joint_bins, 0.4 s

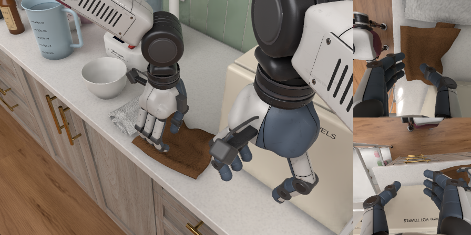R joints 154 37 67 104 -52 -90 -31, 510 -165 1096, 0 0 -100, 0 100 0, 50, tips 0 -35 144, 23 33 146, 0 33 146, -23 33 146. L joints 153 6 32 96 -32 -52 -136, 585 90 928, 0 -1 -100, 100 2 0, 32, tips 0 26 145, 23 -24 147, 0 -24 146, -23 -24 147. Torso joints 127. Camera 247 -270 1460, 51 50 -70, 70 -72 0

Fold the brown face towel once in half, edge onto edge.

128 128 128 128 128 128 128 102 128 128 128 128 128 128 128 128 128 128 128 128 131 126 125 146 125 144 137 65 128 128 128 128 128 128 128 128 128 128 128 128 128
